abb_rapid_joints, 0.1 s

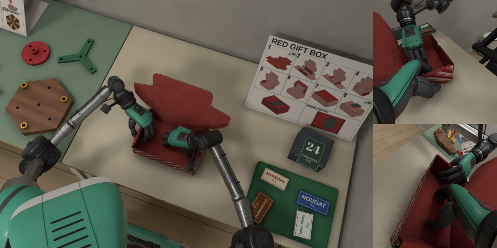R joints 57 41 -51 102 82 -72 -39, 486 -69 16, 1 1 -100, 11 99 1, 72, tips 15 3 124, 21 90 125, 4 90 125, -12 91 122, -28 91 108. L joints 57 23 -38 77 90 -100 -46, 476 73 28, -41 -4 -91, 3 100 -6, 10, tips 18 -36 123, 21 -60 125, 4 -63 125, -13 -60 121, -30 -60 109. Torso joints 181. Base. Camera 91 -219 1226, 38 12 -92, 34 -94 2
T_ROB_R: MoveAbsJ [56.9,40.6,-50.8,101.8,81.9,-71.5,-39.2], vmax, fine, tool0;
T_ROB_R: g_MoveTo 72.5;
T_ROB_R: Set_thumb [14.7,2.5,123.7];
T_ROB_R: Set_index [20.8,90.2,125.4];
T_ROB_R: Set_middle [4.0,89.8,124.7];
T_ROB_R: Set_ring [-12.2,91.5,122.0];
T_ROB_R: Set_little [-27.6,91.3,108.5];
T_ROB_L: MoveAbsJ [57.4,23.4,-38.1,76.9,89.9,-99.6,-45.5], vmax, fine, tool0;
T_ROB_L: g_MoveTo 9.8;
T_ROB_L: Set_thumb [17.9,-36.3,122.9];
T_ROB_L: Set_index [20.7,-59.7,124.6];
T_ROB_L: Set_middle [4.4,-62.6,124.6];
T_ROB_L: Set_ring [-12.7,-60.0,121.0];
T_ROB_L: Set_little [-29.6,-59.8,108.9];
Set_torso [180.6];
Set_base [0.0,0.0,0.0];

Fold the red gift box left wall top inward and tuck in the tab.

T_ROB_R: MoveAbsJ [55.4,40.6,-50.7,100.5,82.6,-70.1,-41.3], vmax, fine, tool0;
T_ROB_R: g_MoveTo 70.8;
T_ROB_R: Set_thumb [15.3,4.5,124.4];
T_ROB_R: Set_index [20.7,89.8,125.4];
T_ROB_R: Set_middle [4.0,89.7,125.5];
T_ROB_R: Set_ring [-12.1,91.7,122.0];
T_ROB_R: Set_little [-28.2,92.2,108.0];
T_ROB_L: MoveAbsJ [57.6,22.8,-37.8,74.3,91.3,-101.1,-44.2], vmax, fine, tool0;
T_ROB_L: g_MoveTo 14.1;
T_ROB_L: Set_thumb [17.9,-33.9,122.9];
T_ROB_L: Set_index [20.7,-62.2,124.6];
T_ROB_L: Set_middle [4.4,-66.2,124.6];
T_ROB_L: Set_ring [-12.7,-63.6,121.0];
T_ROB_L: Set_little [-29.1,-63.4,108.9];
Set_torso [179.5];
Set_base [0.0,0.1,0.0];
